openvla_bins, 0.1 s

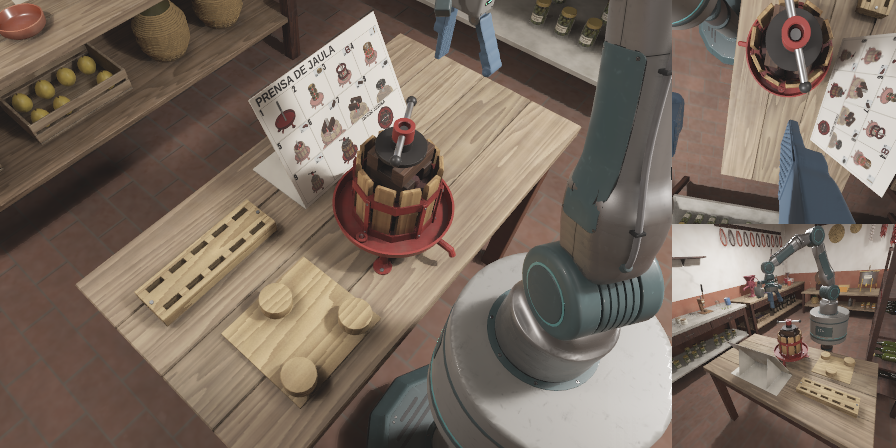R 200 -317 937, 0 56 83, -71 -59 39, 90. Base. Camera 1029, -1 -55 -83

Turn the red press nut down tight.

128 128 128 128 128 128 255 128 128 128
